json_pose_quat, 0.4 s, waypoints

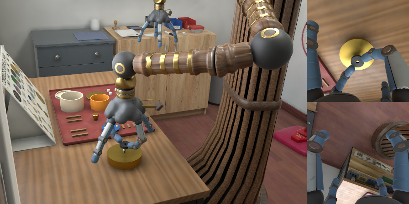R 297 -499 160, 0 0 -100, 0 100 0, 195, tips 0 -110 179, 109 0 179, 0 109 179, -109 0 179. L 505 522 64, 0 0 -100, -70 71 0, 31, tips 0 25 163, 131 0 169, 0 -25 163, -131 0 168. Base. Camera 521 1506 681, -10 -90 -42, -100 9 4
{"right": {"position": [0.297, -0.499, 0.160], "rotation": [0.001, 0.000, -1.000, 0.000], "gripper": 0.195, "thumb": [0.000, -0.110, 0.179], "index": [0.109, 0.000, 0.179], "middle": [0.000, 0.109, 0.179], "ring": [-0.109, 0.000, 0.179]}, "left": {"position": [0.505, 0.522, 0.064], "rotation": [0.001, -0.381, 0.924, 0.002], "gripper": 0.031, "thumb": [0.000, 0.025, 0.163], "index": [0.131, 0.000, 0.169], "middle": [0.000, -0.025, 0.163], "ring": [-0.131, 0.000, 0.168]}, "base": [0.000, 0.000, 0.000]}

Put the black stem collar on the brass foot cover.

{"right": {"rotation": [0.001, 0.000, -1.000, -0.001]}, "left": {"position": [0.506, 0.521, 0.059], "gripper": 0.016, "thumb": [0.000, 0.023, 0.162], "middle": [0.000, -0.022, 0.161], "ring": [-0.131, 0.000, 0.169]}}
